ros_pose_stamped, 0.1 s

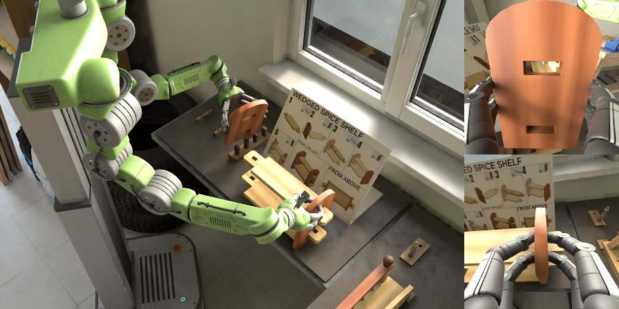R 588 -294 1017, 67 49 -56, 53 -84 -10, 11, tips 19 -14 145, 18 13 145, -18 14 145, -18 -14 145. L 470 123 1006, 30 -91 -29, -95 -31 0, 126, tips 18 77 144, 18 -75 145, -18 -75 145, -18 76 144. Base. Camera 245 -1096 2201, 9 67 -74, 98 -17 -3
right_pose: {position: {x: 0.5878, y: -0.2937, z: 1.0167}, orientation: {x: -0.854, y: -0.222, z: -0.438, w: 0.170}}
right_gripper: {position: 0.0114}
right_thumb: {thumb_x: 0.0187, thumb_y: -0.0140, thumb_z: 0.1454}
right_index: {index_x: 0.0184, index_y: 0.0134, index_z: 0.1452}
right_middle: {middle_x: -0.0184, middle_y: 0.0137, middle_z: 0.1452}
right_ring: {ring_x: -0.0184, ring_y: -0.0136, ring_z: 0.1451}
left_pose: {position: {x: 0.4703, y: 0.1232, z: 1.0063}, orientation: {x: 0.652, y: -0.470, z: 0.482, w: 0.349}}
left_gripper: {position: 0.1261}
left_thumb: {thumb_x: 0.0185, thumb_y: 0.0765, thumb_z: 0.1443}
left_index: {index_x: 0.0184, index_y: -0.0748, index_z: 0.1450}
left_middle: {middle_x: -0.0184, middle_y: -0.0749, middle_z: 0.1449}
left_ring: {ring_x: -0.0184, ring_y: 0.0763, ring_z: 0.1443}
base: {forward: 0.0000, left: 0.0000, turn_left: 0.000}

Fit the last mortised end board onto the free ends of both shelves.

right_pose: {position: {x: 0.5883, y: -0.2939, z: 1.0122}, orientation: {x: -0.856, y: -0.219, z: -0.436, w: 0.173}}
right_gripper: {position: 0.0000}
right_thumb: {thumb_x: 0.0184, thumb_y: 0.0082, thumb_z: 0.1342}
right_index: {index_x: 0.0194, index_y: -0.0200, index_z: 0.1254}
right_middle: {middle_x: -0.0194, middle_y: -0.0203, middle_z: 0.1253}
right_ring: {ring_x: -0.0194, ring_y: 0.0205, ring_z: 0.1251}
left_pose: {position: {x: 0.4490, y: 0.0705, z: 0.9939}, orientation: {x: 0.596, y: -0.402, z: 0.578, w: 0.385}}
left_gripper: {position: 0.1200}
left_thumb: {thumb_x: 0.0186, thumb_y: 0.0491, thumb_z: 0.1507}
left_index: {index_x: 0.0184, index_y: -0.0308, index_z: 0.1510}
left_middle: {middle_x: -0.0184, middle_y: -0.0314, middle_z: 0.1518}
left_ring: {ring_x: -0.0184, ring_y: 0.0322, ring_z: 0.1512}
base: {forward: 0.0001, left: -0.0002, turn_left: 0.000}
